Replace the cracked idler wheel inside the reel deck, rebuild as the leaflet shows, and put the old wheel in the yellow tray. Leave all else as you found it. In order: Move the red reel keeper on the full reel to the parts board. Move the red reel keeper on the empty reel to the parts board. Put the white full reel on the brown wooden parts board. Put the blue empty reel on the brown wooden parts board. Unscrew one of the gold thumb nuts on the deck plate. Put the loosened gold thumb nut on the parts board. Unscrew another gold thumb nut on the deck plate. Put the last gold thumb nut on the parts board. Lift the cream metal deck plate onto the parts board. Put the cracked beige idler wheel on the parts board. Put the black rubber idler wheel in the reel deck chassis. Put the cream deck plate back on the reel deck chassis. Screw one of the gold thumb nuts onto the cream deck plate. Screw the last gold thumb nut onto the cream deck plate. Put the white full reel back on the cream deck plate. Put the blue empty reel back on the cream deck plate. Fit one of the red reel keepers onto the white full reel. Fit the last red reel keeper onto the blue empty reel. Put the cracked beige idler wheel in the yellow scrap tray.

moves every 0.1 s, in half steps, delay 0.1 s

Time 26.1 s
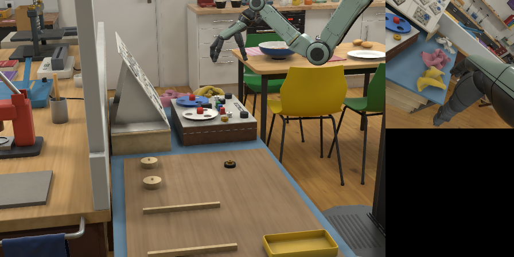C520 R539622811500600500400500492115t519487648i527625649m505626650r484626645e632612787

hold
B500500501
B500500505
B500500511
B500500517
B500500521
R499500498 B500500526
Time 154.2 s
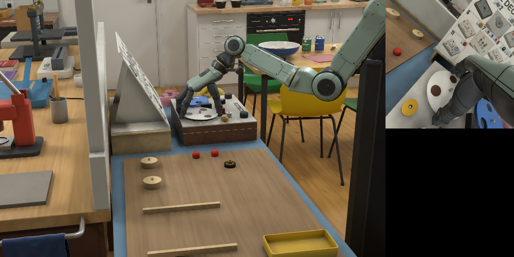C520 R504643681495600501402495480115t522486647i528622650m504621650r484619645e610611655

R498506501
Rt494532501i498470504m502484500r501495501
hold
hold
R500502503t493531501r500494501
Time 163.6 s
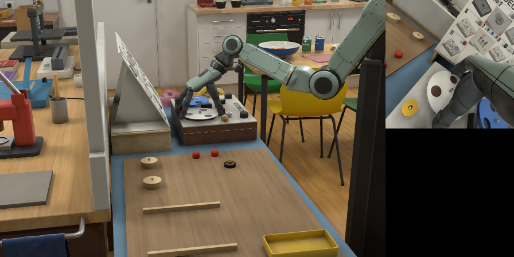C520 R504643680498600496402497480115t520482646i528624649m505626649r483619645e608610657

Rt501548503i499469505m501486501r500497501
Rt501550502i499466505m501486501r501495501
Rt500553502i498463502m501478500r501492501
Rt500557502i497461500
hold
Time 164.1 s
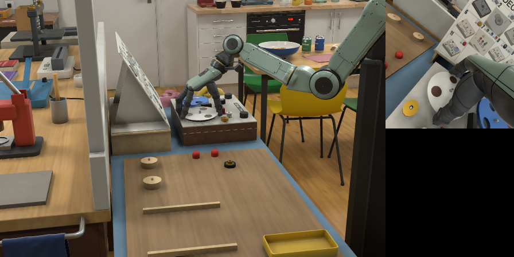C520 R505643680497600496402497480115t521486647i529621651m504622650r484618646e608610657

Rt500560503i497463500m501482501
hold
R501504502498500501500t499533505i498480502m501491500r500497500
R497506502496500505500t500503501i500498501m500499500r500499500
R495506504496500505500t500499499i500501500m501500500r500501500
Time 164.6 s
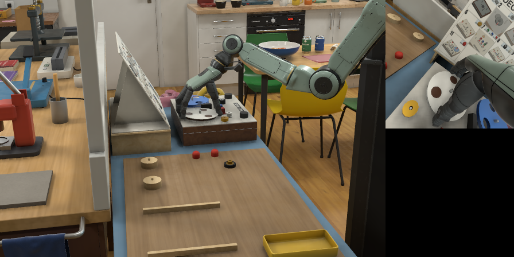C520 R504643680497600495402496480115t521485647i529619650m504621649r484617646e609610657

Rm500501500
Rt499501500i500501500m500501500r500502500
Rm500501500r500502500
Rt499498499i500502500m500504500r500505500
Rt498497498i499508497m500508498r500510498
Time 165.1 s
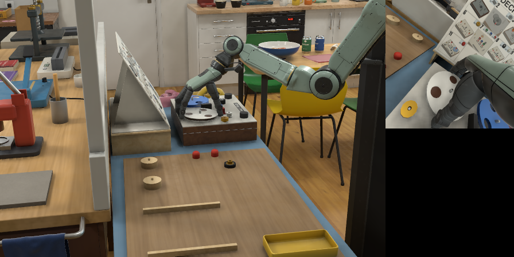C520 R504643680496600494402494480115t522481645i530622649m505622649r484620646e609610657

Rt497494496i498510495m500510496r500513496
Rt497492495i498512494m501510495r500513494
Rt499492494i499510494m501510494r500511493
Rt500495497
Rt501500500
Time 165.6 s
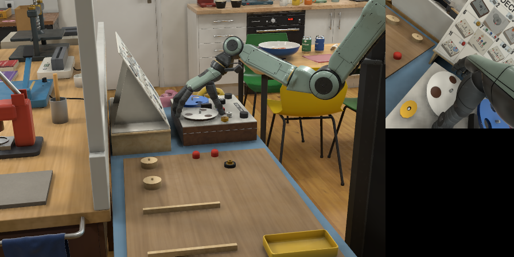C520 R504643680495600494402494480115t519471639i528637642m505638643r483638638e609611657

Rt501502501
hold
Rt500501500
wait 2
R499502498
R499504498t500502501i500499501m500498501r500499501
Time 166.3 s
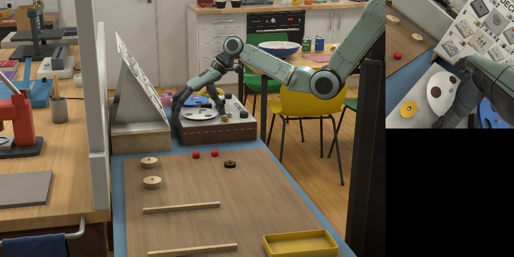C520 R504643680495600494402494480115t520473640i528638641m505640642r483640637e609611657

Rt500505503i500495504m500494504r500495503
Rt500509505i500492505m500491505r500492505
Rt500510506i500489506m500489506r500490506
Rt500509505i500489505m500489505r500490506
Rt500508504i500489504m500489503r500489504
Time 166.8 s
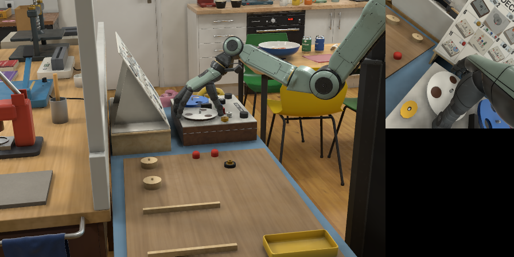C520 R504643680495600494402494480115t520480645i528627648m505627649r484629644e609610657

Rt500503500i500490502m500489501r500489502
Rt500502500i500492501m500490500r500489500
R500504500t500513504i499496501m500499500r500494500
Rt500531508i499490503m500497501
Rt500547508i499481503m500492501
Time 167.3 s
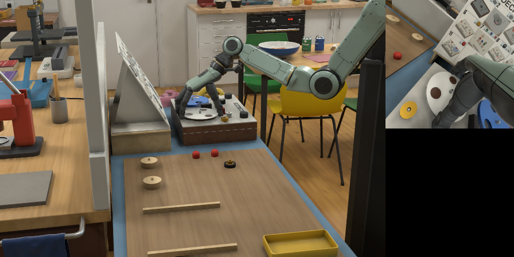C520 R504643680496600494402494480115t520482645i527620650m505620650r484616646e609610657

Rt500550506i499476503m500488501r501494500
Rt500547505i499474503m500487500r501493501
Rt500535506i499481503m501490501r501495501
R497504500503500500500t499511503i499494501m500497500r500499500
R497500500506500501500t499500500i500501500m500501500r500501500
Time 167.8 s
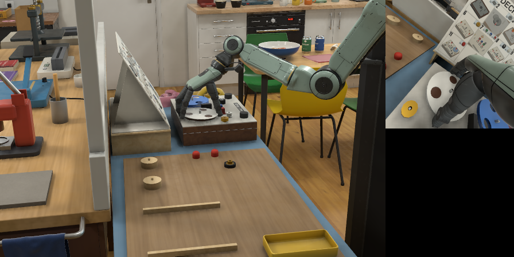C520 R504643680496600495402495480115t521483646i528620650m505620650r484617646e609611657

R499500498506500501500t499500500m500501500r500502500
Rt499500500i500501500m500501500
R500498500t500501500i500501500m500502500r500502500
Rt500499498i500503499m500504500r500503500
Rt500494496i499508497m500510497r500509499
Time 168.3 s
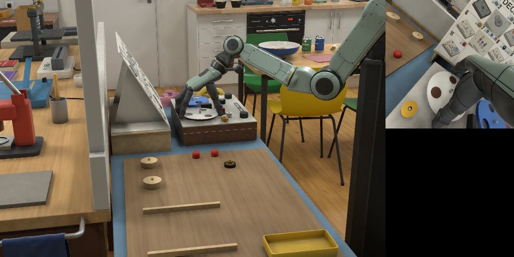C520 R504643680495600497402495480115t521481645i528623650m505623650r484619646e609611656

Rt499490492i499511494m500512494r500515495
R500500500t499493495i499511494m501511494r500514494
Rt499498498i500507495r500510494
Rt501502501
Rt502501501i500501499
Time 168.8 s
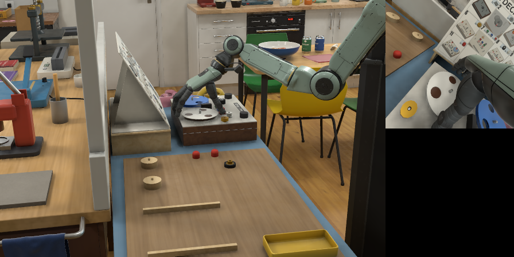C520 R504643680495600497402495480115t520473640i527636642m505637643r483637639e609611656

Rt502502501
Rt499502501
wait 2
R500502500t499500500
R500504500t499501500i500499501m500497501r500499501
Rt500504502i500495503m500494503r500496503
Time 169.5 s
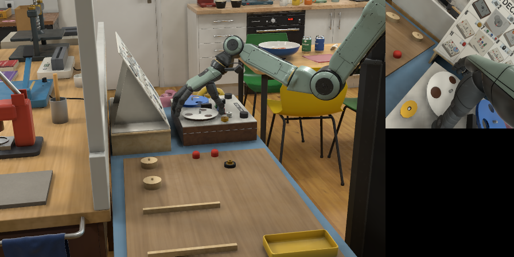C520 R504643680495600497402495480115t520475641i527637642m506638643r483638638e609611656

Rt500508504i500492505m500491505r500492505
Rt500510506i500490506m500495503r500490506
Rt500508505i500495503m500495503r500495503
Rt500501501i500496502m500499501r500495502
Rt500510501i500494501m500497500r500495501
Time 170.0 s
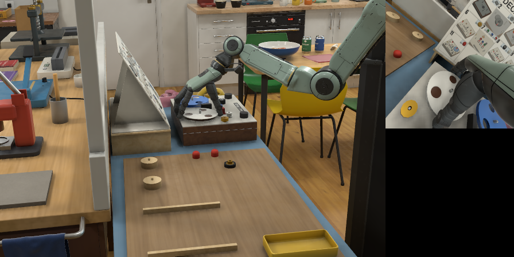C520 R504643680496600497402495480115t519482646i527626649m506628649r483628644e609611656

Rt500519503i500491502m500495500
Rt500524504i499489502m500494500
Rt500529504i499486503m500493501
Rt500527504i499487503m500495501
Rt500518503i499492502m500498500
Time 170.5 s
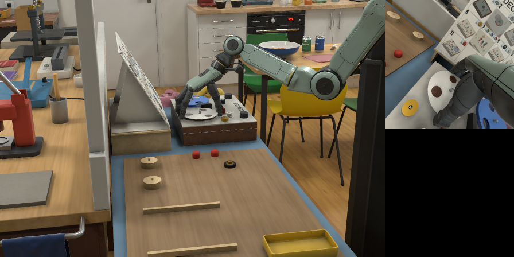C520 R504643680496600497402496480115t520487646i528623649m505624649r484623645e609611656

Rt500511502i499495501m500501500
Rt500507502i499497501
R497500500t499505501i499498501m500501500
R500500497t499504501m500501500
R502496499t499505501i500497501
R500494500t500510502i500493501m500498500
R497492500t500526504i500484503m500493501
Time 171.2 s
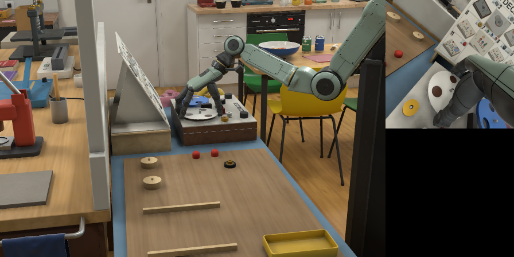C520 R505643680496600497402495480115t519487646i527624649m505626649r484623645e610611656

R497492500t501539503i499476504m500489501
R497494500t500534503i499482503m500492501
Rt500531505i499488502m500493501r500498500
Rt499520505i500498501m500496501r500494500
R489504498500500497500t499511503i500503500m500501501
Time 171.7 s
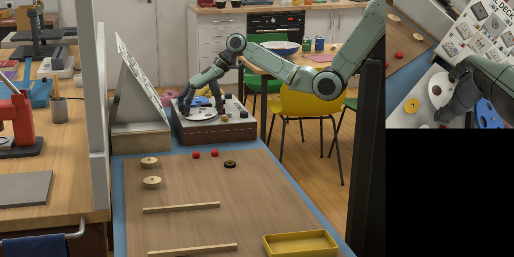C520 R506641680494600497402494480101t521493649i527609652m505617650r484622645e610611656

R489506498t499506501i500507499m500504500
Rt499505501i500507499
R493504498t499501500i500510497m500507498r500505499
R496500498t499493497i500515494m500512496r500514496
Rt497487494i500521491m500515494r500518494
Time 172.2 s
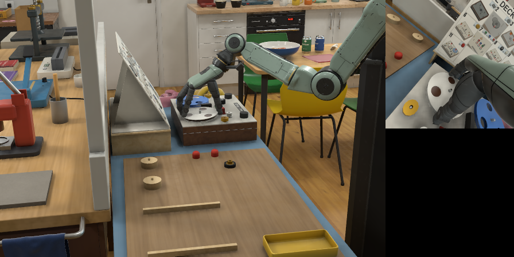C520 R505641680495600497402495480114t520487647i527618651m505623649r484621645e609611656

Rt497489493i500516492m500512494r500514494
Rt500493495i501512493m500506497r500507497
R501498502t501498498
Rt503500500i500502498
Rt501500500
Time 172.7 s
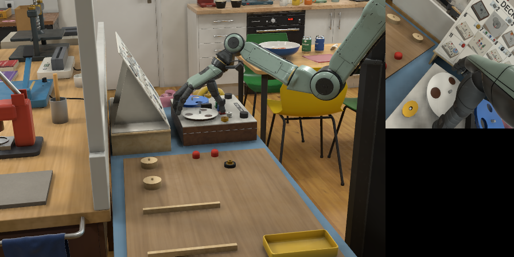C520 R505641680496600497402495480115t519475641i527637642m505637643r483638639e609611656

hold
R500506500502500499500t499500500
R498512501505500496500
R498512501
R499510498
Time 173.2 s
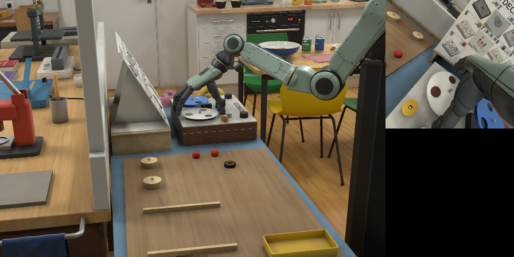C520 R505642681497600499402497480115t520476641i527636642m505637643r483638639e609611656

R500506500
hold
hold
Rt500501501i500499501m500498501r500498501
Rt500504503i500496503m500494504r500494504
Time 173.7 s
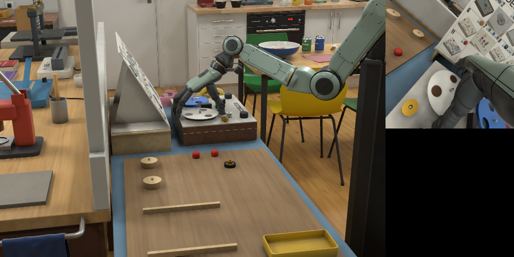C520 R504644681497600499402497480115t519476641i527636642m505637643r483637639e609611656

Rt500508505i500492505m500491505r500491505
Rt500510506i500490506m500495503r500495503
Rt500506503i500494503m500495503r500495503
Rm500499500r500495502
Rt500511502i500495501m500497500r500493502
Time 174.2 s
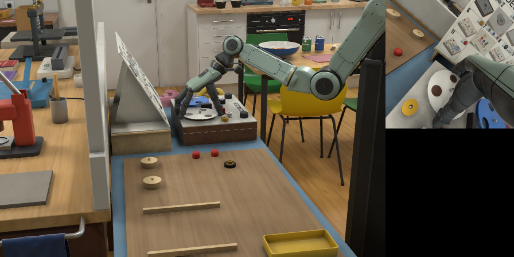C520 R504643681497600499402497480115t519483646i527626649m505628649r484627645e609611656

Rt500521504i500492502m500495500
Rt501529505i500488503m500493502
Rt501536504i499484503m500492501
Rt500533504
Rt500525504i499489502m500496500
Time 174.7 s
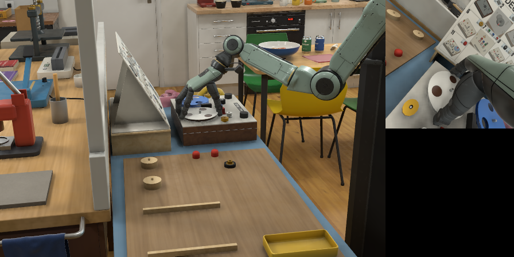C520 R505643680497600499402497480115t520487647i528623650m505624649r484623646e609611656

Rt499519503i499492501m501498500
Rt499512502i499496501m501499500
R498502501t500504501i500499500m500499500
Rt499500500i500500501m500499500
R497502500t500499500i499500500m499500500r500501500
Ri499500500m500501500r500502500
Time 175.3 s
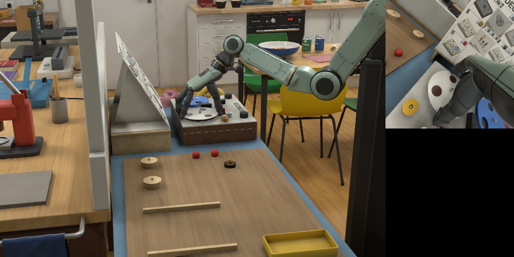C520 R505643680497600499402497480115t521486647i528625649m505625649r484623646e609611656

Rt500501501i500501500r500502500
Rt500499500i500503499m500503500r500504499
Rt499496498i500507496m500506498r500507497
R498500501t499494496i500510494m500508496r500509495
Rt499493495i500514492m500509494r500510493
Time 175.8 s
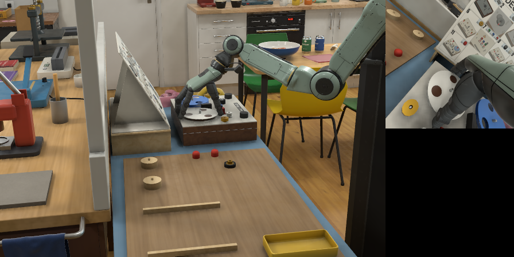C520 R504643680497600499402497480115t520480645i528629648m505630648r484630644e609611656

Rm500506496r500507495
Ri500502498m500502499r500503498
Ri500496501r500500501
Rt500501499i500496502
hold
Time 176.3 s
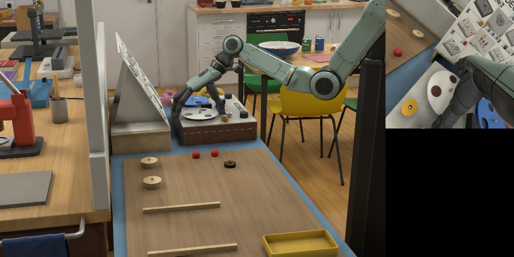C520 R504643681497600499402497480115t519475641i528637642m505637644r483637639e609611656

hold
R502502499
Ri500497501m501498501r500497501
R500502500t500503503i500493504m501494504r500494504
Rt500507504i500491505m500491505r500491505
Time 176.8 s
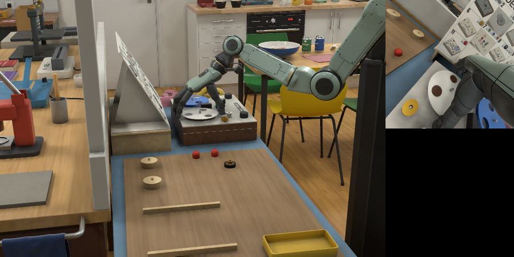C520 R504643680497600499402497480115t519477641i528635643m505635644r484635640e609611656

Rt500510506i500495503m500495503r500495503
Rt500505503i500495503m500495503r500495502
Rt500504502
Rt500504500i500498500m500499500r500495501
Rt500506501i500498500m500499499
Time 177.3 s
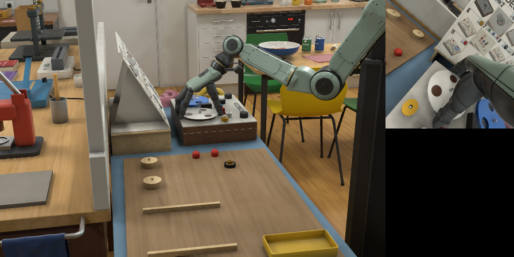C520 R504643681497600499402497480115t519483646i528626649m505627650r484627645e609611656

Rt500507501i500498500m500497500
Rt500508503i500496502m500496501r500497500
Rt500509503m500495501
Rt500510503i499495502m500497501
Rt500511503i499493502r500499500
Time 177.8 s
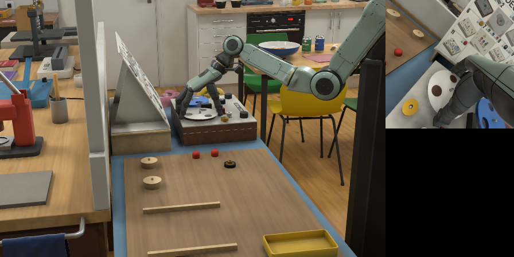C520 R505643680497600499402497480115t519485647i528625649m505624650r484621645e609611656

Rt500512503
Rt500514503m500497500
Rt500512503m500498500
Rt500509502i499496501m500499500
Rt500506502i499497501
Rt499505502i500498501m500500501
Rt499504501
Rt500504501i500498501m500501500
Rt500502501i499500500m500500499
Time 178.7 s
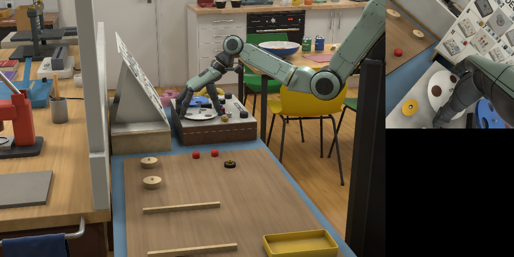C520 R504643680497600499402497480115t519483646i528625649m505625650r484621645e609611656

R500502500t500501501
Ri500501500m500501500r500501500
Rt501500500i500501499r500502500
Rt500499500m500502500r500502500
Rt500498499i500504497m500503498r500504500
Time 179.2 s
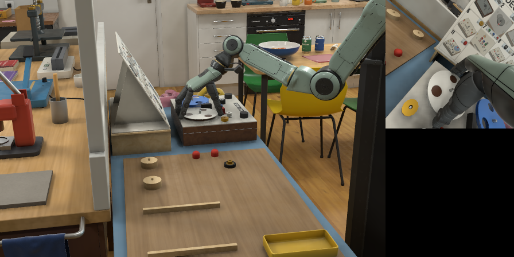C520 R504643680497600499402497480115t520482646i527625649m505626650r484623645e609611656

Rt500495497i500510493m500506496r500508498
Rt500493495i500511492m500509495r500512495
Rt500492495i500517489m500509495r500512494
R503498500500500497500t500496498i500507496
R507498500498500494500t500499499i500501500r500503498
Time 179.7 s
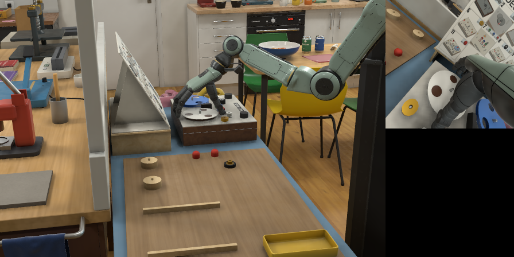C520 R505643681498600499402498480115t520474642i527641639m505636644r484636640e609611656

R508498497496500495500t500502500i500496503
Rt500502500i500497502
R502502499
Rm500499500
R500500500
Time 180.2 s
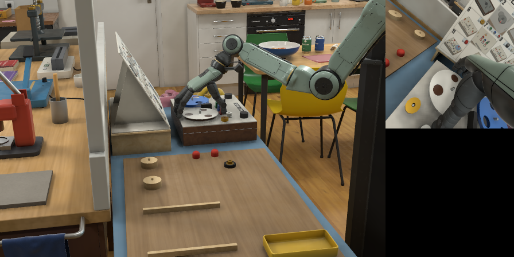C520 R506643680500600498402500480115t520475641i527637642m505637643r484638639e608611656

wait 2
Rt500503501i500496502m500497502r500496502
Rt500506504i500493505m500493505r500493505
Rt500509505i500490506m500491506r500490506
Rt500510506i500489506m500489505r500489504
Rt500510504i500489503m500489502r500489502
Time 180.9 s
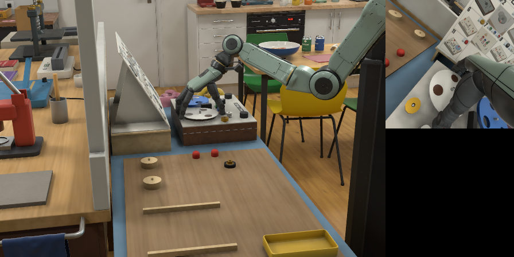C520 R506643680500600498402499480115t519484646i527628648m505629649r484627645e608610656

Rt500510503i500499500m500488501r500489501
Rt500503501m501500500r500498500
Rt500504501i500498501m500500501r500501500
Rt499508502i500495502m500499501
Rt499507502m500497501r500499501
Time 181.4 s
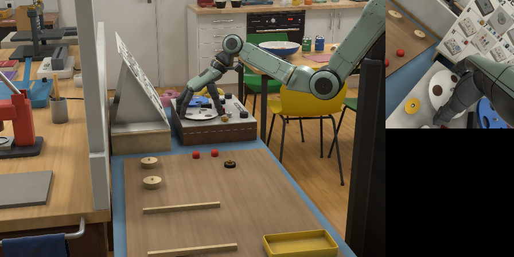C520 R506643680500600498402499480115t520488648i528627648m505628649r483623645e608611656

Rt499508502i499492503m500493501r501497501
hold
Rr501498500
Rm501495501
hold
Rt500504501i500497501m500498500r500499500
R503500500t501500500i500501500m499500500r500500501
Rt500499500m500501500r500501500
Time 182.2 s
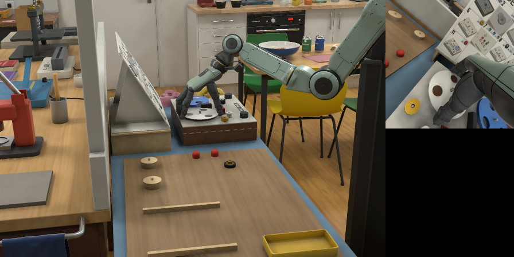C520 R506643680500600498402499480115t520488648i528627648m504627649r484623645e608610656

Ri500501500m500501500
Rt500499499m500501499r500501500
Rt500499499i500501500m500501499r500501500
Rt500494496i500508495m500504496r500505499
Rt499491495i500512492m501509494r500511495
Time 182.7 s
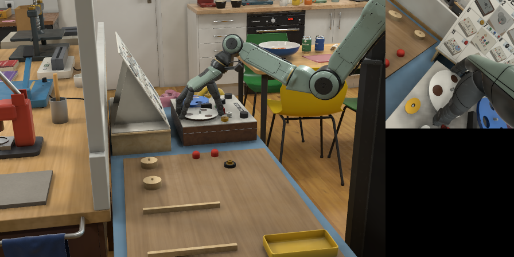C520 R506643680500600498402500480115t520485646i528630647m504630648r484626645e608610656

Rt499489494i499510492m501511493r500511494
Rt497489494i499508494m500511493r500509493
Rt500490495i500505496m500507495r500510493
Rt500494496r500508494
R496500501500500503500t501497498
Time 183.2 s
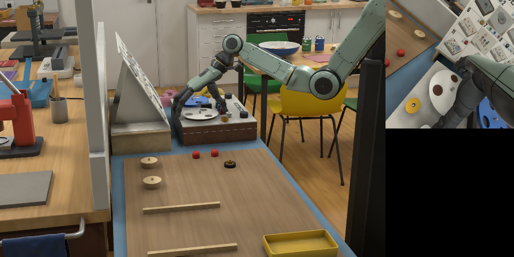C520 R506643680500600498402500480115t519469638i527643637m505644638r484643634e608610656

R493500500496500505500
R490500500496500505500r500501500
R490500500496500505500
R492502499496500505500
R494504499496500505500
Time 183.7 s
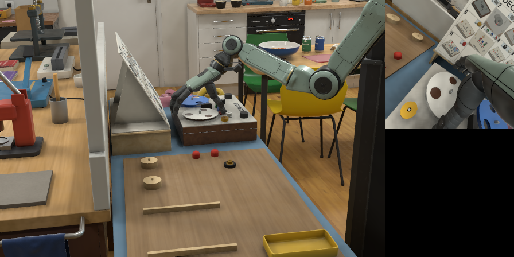C520 R503643680496600495402495480115t519468637i528644637m505644638r484645633e608610657

R497504500
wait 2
Rt500501500i500499501m500498501r500498501
Rt500505503i500495504m500495504r500495504
Rt500508505i500492506m500492506r500491506
Rt500511506i500489507m500490507r500490507
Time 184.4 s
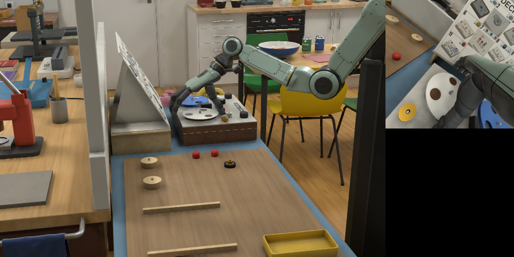C520 R503644680494600494402493480115t519471638i528641640m505641641r484642636e609610657

Ri500489507m500489507r500489507
Rt500497499i500489507m500489506r500489506
Rt500492495i500489505m500489504r500489504
Ri500489503m500489502r500489502
Ri500489501m500489500r500489500
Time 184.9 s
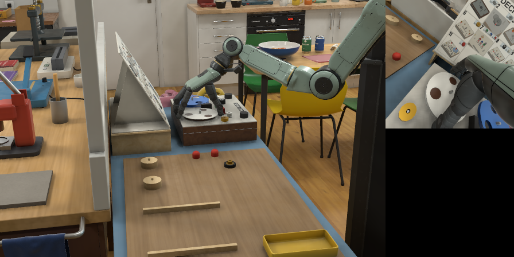C520 R503644680494600494402493480115t519471639i527622650m505623650r484624645e609610657

Ri500494499m500489499r500490500
Rt500503501i500505499m500501500r500499500
Rt500511505i500502501m500498500
Rt501523508i499491502m500496500r500501500
Rt501530509i499481503m500490500
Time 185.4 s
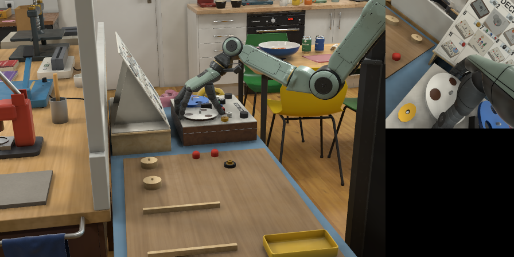C520 R503643680494600494402493480115t519474640i527618651m505617650r484616646e609610657

Rt500524508i499485502m500492501
Rt498520507m500494500
Rt499516507i499491501m501496500
R504514502500500500500t499516507i499491501
Rt499520505i499491501
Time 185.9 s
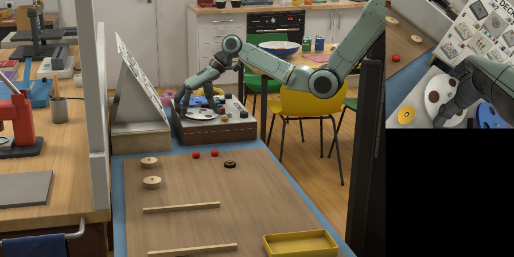C520 R502641680495600494402494480114t521479644i528612653m505612650r484615645e607610657

Rt499521503i499492501m500497500
Rt498513501i499493501m500497500
Rt498506499i499494501m500497500
Rt497500498i499496501m500498500
Rt497496497i499500500m501500500
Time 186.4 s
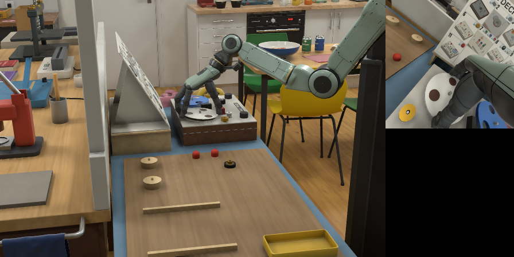C520 R503642680496600495402495480115t522481643i528615652m505615650r484615645e608610657

Ri499502499m501501500
Rm500502500
Rt499505502i500499499m500498500r500498500
Rt500508503i500498499r500497500
Rt500508503i500498499m500497500
